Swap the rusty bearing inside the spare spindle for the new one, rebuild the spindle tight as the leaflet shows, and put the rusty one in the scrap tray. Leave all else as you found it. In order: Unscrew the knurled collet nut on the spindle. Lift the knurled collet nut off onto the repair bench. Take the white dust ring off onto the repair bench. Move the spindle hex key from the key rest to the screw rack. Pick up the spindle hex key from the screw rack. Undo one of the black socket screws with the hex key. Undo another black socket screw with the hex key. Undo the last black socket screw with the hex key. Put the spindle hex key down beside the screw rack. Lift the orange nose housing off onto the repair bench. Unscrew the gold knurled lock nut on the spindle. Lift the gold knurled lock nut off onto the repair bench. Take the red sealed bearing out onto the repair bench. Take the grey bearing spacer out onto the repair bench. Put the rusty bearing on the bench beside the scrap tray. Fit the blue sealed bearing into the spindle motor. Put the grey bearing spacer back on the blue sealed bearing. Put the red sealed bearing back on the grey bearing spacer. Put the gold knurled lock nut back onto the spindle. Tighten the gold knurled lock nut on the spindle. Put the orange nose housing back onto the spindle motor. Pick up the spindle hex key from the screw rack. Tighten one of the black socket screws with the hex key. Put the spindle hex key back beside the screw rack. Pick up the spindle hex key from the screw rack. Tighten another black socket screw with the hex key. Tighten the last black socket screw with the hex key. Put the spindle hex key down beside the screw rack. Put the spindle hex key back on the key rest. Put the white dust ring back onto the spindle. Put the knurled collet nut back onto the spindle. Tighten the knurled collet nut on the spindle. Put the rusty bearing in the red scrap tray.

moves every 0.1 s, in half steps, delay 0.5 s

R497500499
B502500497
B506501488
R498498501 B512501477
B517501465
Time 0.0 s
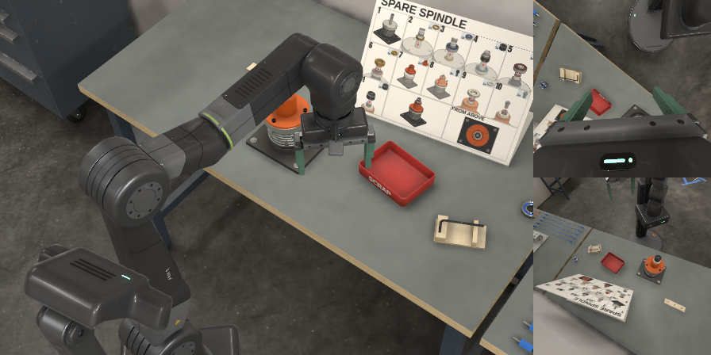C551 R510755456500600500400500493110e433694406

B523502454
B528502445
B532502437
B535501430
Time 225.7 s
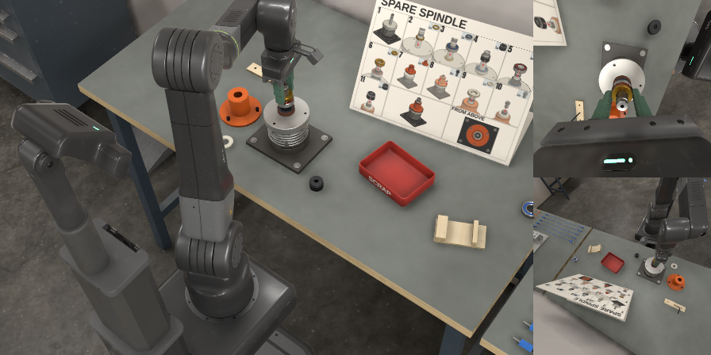C551 R486796545499600500465499406037e452696470

R500498500500396500500
R500494500500434500500
R500492497
hold
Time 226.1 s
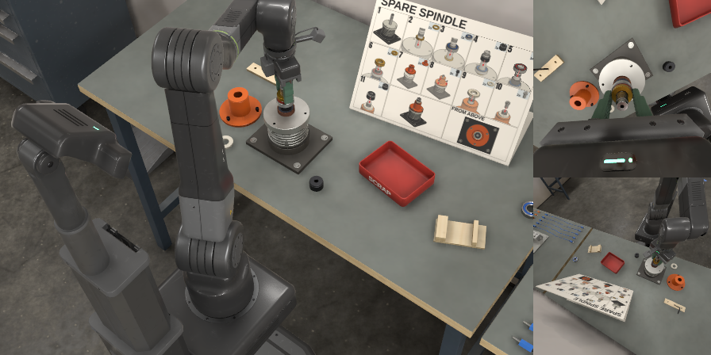C551 R487795545500600500535500406037e452696470

hold
hold
R500476500
R500452500
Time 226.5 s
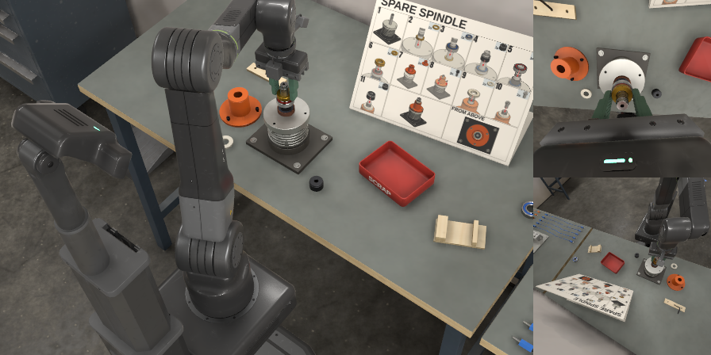C551 R487795545500600499587499451037e452696470

R499438496500510500500
R495438491501524502500
R483458480500542500500
R472484466500560500500
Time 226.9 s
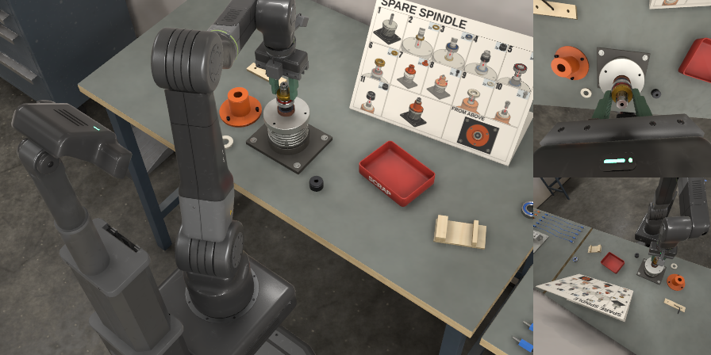C551 R487794544500600499587500451037e451696469

R464510457500578500500
R464530454500590500500
R468542462500594500500
R473546468500596500500
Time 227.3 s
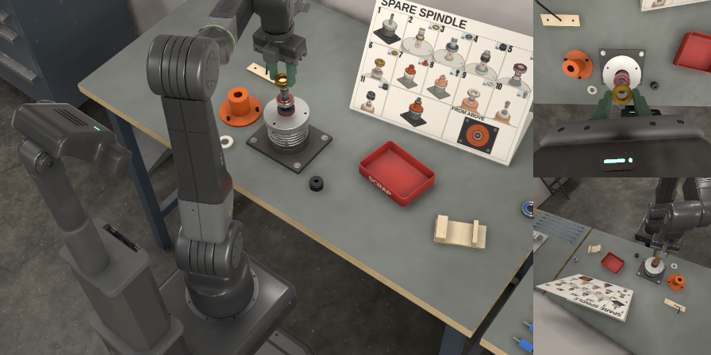C551 R486783544500600500583500444037e450695464

R475546471500596500500
R478546474500596500500
R482548476500596500500
R483550477500596500500
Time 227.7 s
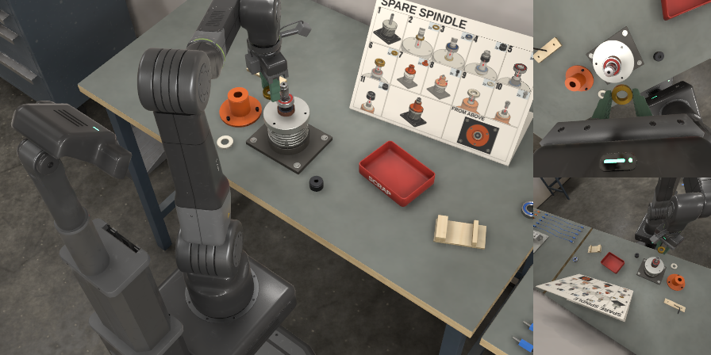C551 R478785535500600500533500406037e448694455

R485550482500596500500
R486550483500596500500
R487554485500594500500
R487556485500594500500
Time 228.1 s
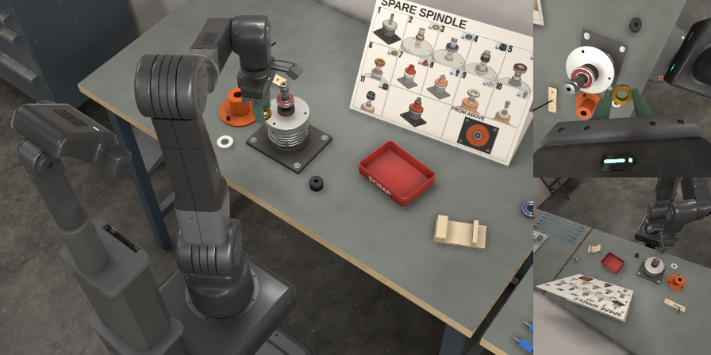C551 R473796529500600500463500407037e447694452

R491558486500596500500
R492562488500596500500
R492570491501596502500
R494574492501592502500
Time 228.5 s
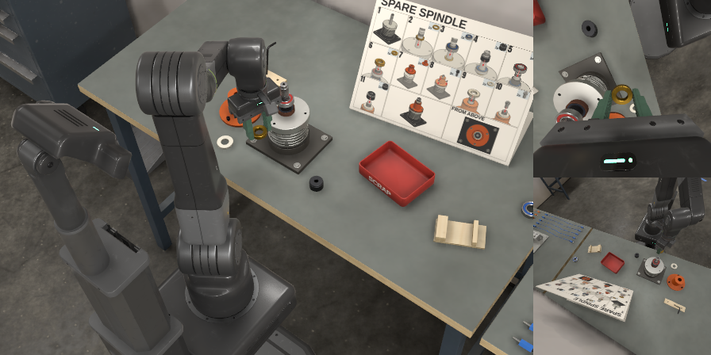C551 R470807525500600500411500454037e447694454

R498566494500570500500
R497554497500544500500
R499538498500522500500
R502524499
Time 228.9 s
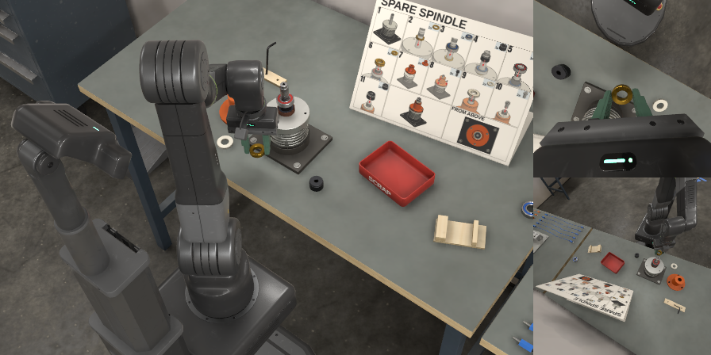C551 R468820523500600500403500523037e447694461

R502510499
hold
hold
R500500497502500499521
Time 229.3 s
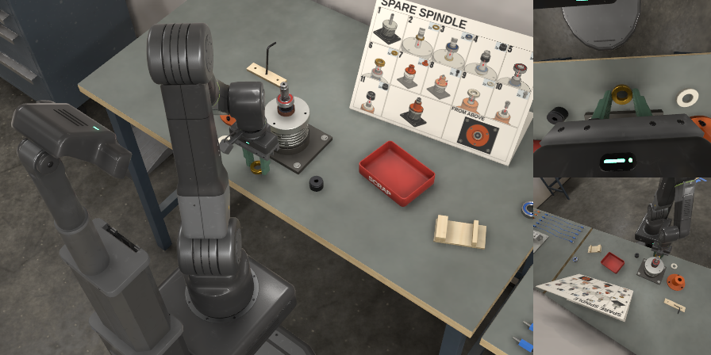C551 R467834522500600500423500563037e448697475

hold
R500500497500500500500
R500500500
hold
hold
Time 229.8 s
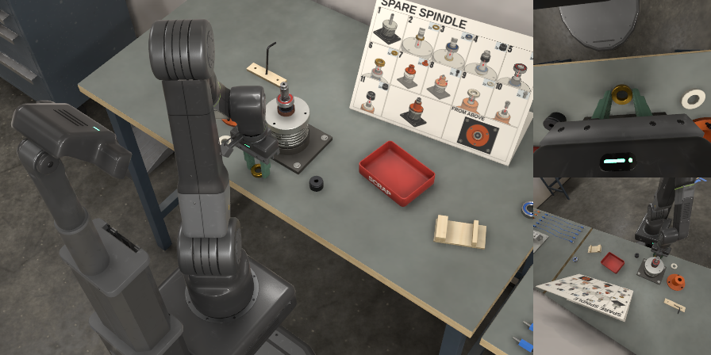C551 R467836522500600500423500564037e448698479

R502494499
R502474499
R501446502
R508418509
